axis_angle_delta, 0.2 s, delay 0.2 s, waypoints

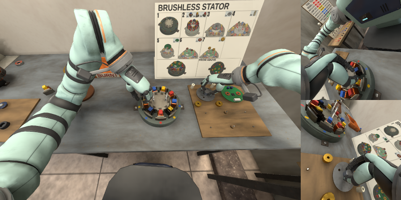R 497 -222 876, 0 0 -100, 66 75 0, 12, tips 13 27 104, 20 51 105, 5 52 105. L 393 48 952, 0 1 -100, 39 92 1, 5, tips 13 -26 103, 13 -51 104, 5 -37 62. Base. Head 3 41. Camera 216 4 1229, 54 4 -84, 6 -100 -2

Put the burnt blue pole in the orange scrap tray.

right position: 0.0 0.0 0.1; gripper: 0.0; thumb: 0.1 1.5 -0.5; index: -0.1 -0.7 -0.2; middle: 0.0 -0.7 -0.3
left position: -1.1 -2.8 -1.8; rotation: -0.04 0.01 -1.00 10.7; gripper: 1.4; thumb: -0.1 0.7 0.2; index: -0.1 -0.8 0.2; middle: 0.0 0.1 0.1
base: 0.0 0.0 0.0
head: 0.0 0.1
